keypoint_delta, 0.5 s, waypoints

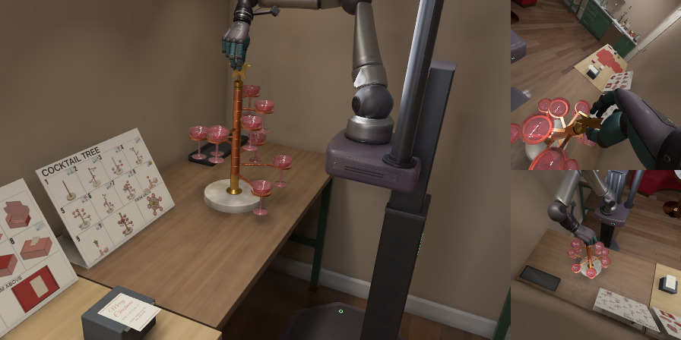R -36 280 1468, 0 100 -1, -29 -1 -96, 26, tips 15 26 124, 23 67 125, 6 68 125, -10 41 66, -21 39 60. Base. Camera 775, 2 41 91, 100 -6 0

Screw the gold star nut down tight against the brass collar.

R500500500496500486504500513t499505500i500491500m500491500r500500500l500500500 B500500500
